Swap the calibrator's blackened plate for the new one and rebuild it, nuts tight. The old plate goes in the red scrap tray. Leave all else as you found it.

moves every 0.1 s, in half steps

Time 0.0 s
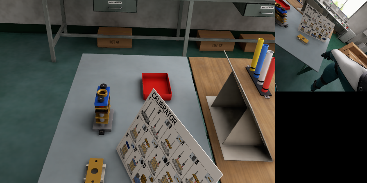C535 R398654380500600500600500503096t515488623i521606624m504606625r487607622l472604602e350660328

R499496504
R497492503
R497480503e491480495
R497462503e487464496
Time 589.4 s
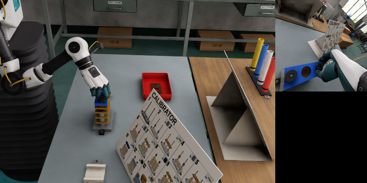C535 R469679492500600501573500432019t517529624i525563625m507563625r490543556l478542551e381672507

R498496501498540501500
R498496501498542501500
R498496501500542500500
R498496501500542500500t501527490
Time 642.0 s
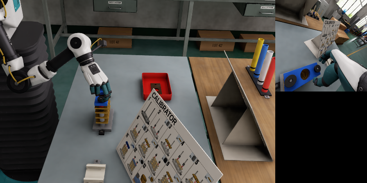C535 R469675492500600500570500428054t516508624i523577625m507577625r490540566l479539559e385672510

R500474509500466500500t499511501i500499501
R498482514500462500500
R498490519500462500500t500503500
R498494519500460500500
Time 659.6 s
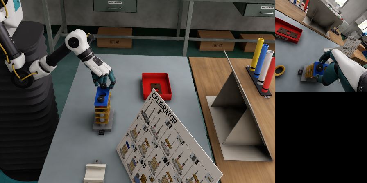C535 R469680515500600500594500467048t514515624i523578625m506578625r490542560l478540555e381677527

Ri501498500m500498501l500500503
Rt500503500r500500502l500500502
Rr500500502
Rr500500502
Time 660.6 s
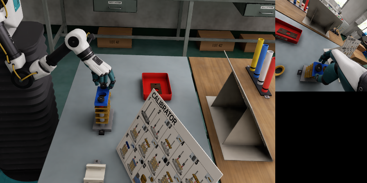C535 R469678515500600500594500467044t515518624i524576625m506576626r490540566l479539560e382677526

R499464498500490500500
R499474494500482500500
R500486491500472500500
R500494487500464500500
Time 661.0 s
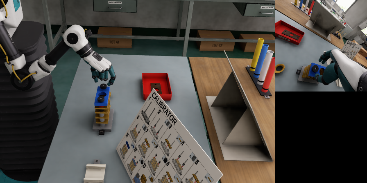C535 R469673514500600500598500479044t515518624i524576625m506576626r490540566l479539560e383675518

R499494485500462500500
R498494483500460500500
R499496485502460499500
R501496484502458499500
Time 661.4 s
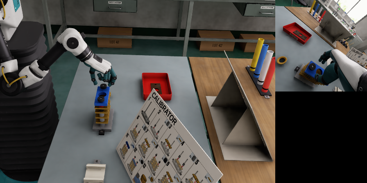C535 R469673510500600499600500502044t515518624i524576625m506576626r490540566l479539560e380669499

R500496482502458499500
R500496482500458500500
R499498485500460500500
R499498485502460499500
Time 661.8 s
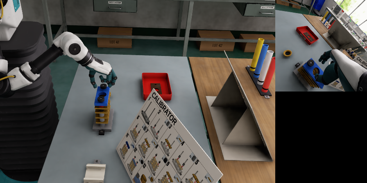C535 R469673506500600499594500533044t515518624i524576625m506576626r490540566l479539560e376659481

R499498485503460501500
R500498482500458500500
R501498484500458500500
R501498484500460500500
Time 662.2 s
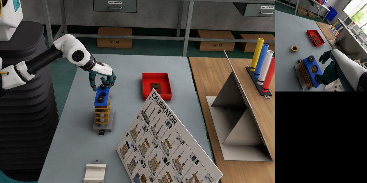C535 R469673503500600500584500555044t515518624i524576625m506576626r490540566l479539560e376649472

R501498484502460499500
R500496482502460499500
R498496483500458500500
R498496483500460500500
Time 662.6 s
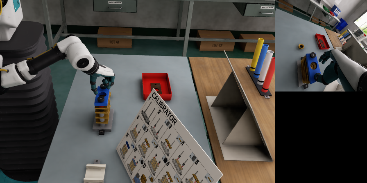C535 R469673499500600500563500578044t515518624i524576625m506576626r490540566l479539560e379644469

R497498486500460500500
R499498485500460500500
R499496485500458500500
R498496483500458500500
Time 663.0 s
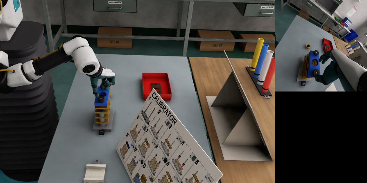C535 R469673495500600500539500592044t515518624i524576625m506576626r490540566l479539560e385645472

R497498486500462500500
R498500487498466501500
R499500494498472501500
R498506496500480500500
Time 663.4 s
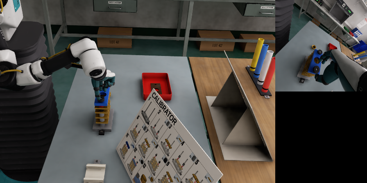C535 R469674493500600500518500598044t515518624i524576625m506576626r490540566l479539560e392645476

R496512497500488500500
R495518498500492500500
R496520500498494501500
R498520501498494501500
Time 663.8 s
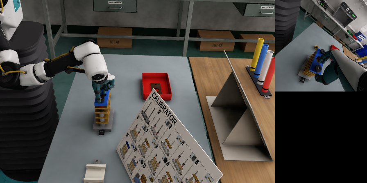C535 R468677492500600500509500600044t515518624i524576625m506576626r490540566l479539560e394647478

R499516503500494500500
R499508503
hold
hold
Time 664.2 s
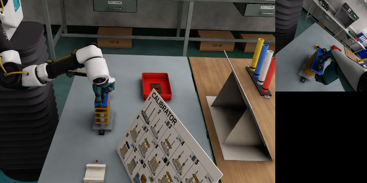C535 R469680492500600501506499600044t515518624i524576625m506576626r490540566l479539560e394648480

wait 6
Rt500504500i500495500m500495500
hold
Rt500504500i500495500m500495500
Rt500504500i500495500m500494500
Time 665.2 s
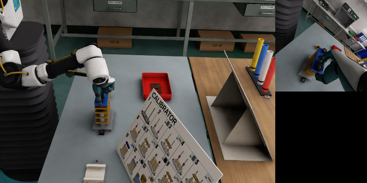C535 R469680492500600500506500600035t515521624i524571625m506572626r490540566l479539560e394648480

Ri500495500m500495500
Rt500503500i500495500m500494500
Rt500504500i500495500m500494500
Rt500504500i500495500m500499499
